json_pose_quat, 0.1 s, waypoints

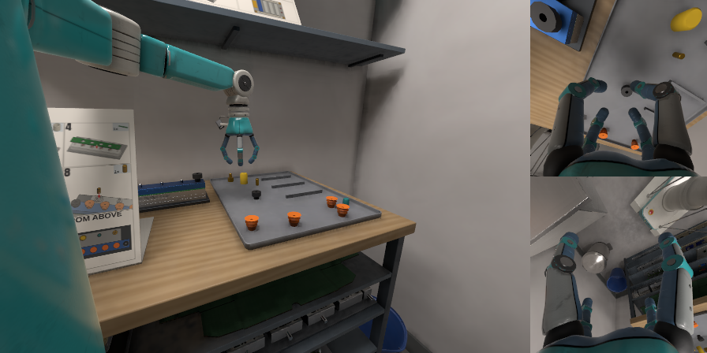R 448 -180 1045, 0 0 -100, 0 100 0, 126, tips 0 -73 123, 72 0 123, 0 72 123, -72 0 123. L 471 587 1007, 0 0 -100, 54 84 0, 47, tips 0 30 123, 30 0 123, 0 -30 123, -30 0 123. Base. Head 50 15. Camera 137 72 1119, 62 74 -26, 77 -64 0
{"right": {"position": [0.448, -0.180, 1.045], "rotation": [0.001, 0.000, -1.000, 0.000], "gripper": 0.126, "thumb": [0.000, -0.073, 0.123], "index": [0.072, 0.000, 0.123], "middle": [0.000, 0.072, 0.123], "ring": [-0.072, 0.000, 0.123]}, "left": {"position": [0.471, 0.587, 1.007], "rotation": [0.001, 0.283, 0.959, 0.001], "gripper": 0.047, "thumb": [0.000, 0.030, 0.123], "index": [0.030, 0.000, 0.123], "middle": [0.000, -0.030, 0.123], "ring": [-0.030, 0.000, 0.123]}, "base": [0.000, 0.000, 0.000], "head": [0.871, 0.262]}

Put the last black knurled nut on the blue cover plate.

{"right": {"position": [0.448, -0.180, 1.044]}, "left": {"position": [0.493, 0.550, 0.963], "rotation": [0.000, 0.177, 0.984, 0.001], "gripper": 0.048, "thumb": [0.000, 0.030, 0.124], "index": [0.031, 0.000, 0.123], "middle": [0.000, -0.031, 0.123], "ring": [-0.031, 0.000, 0.123]}, "base": [0.001, 0.000, 0.000], "head": [0.867, 0.261]}
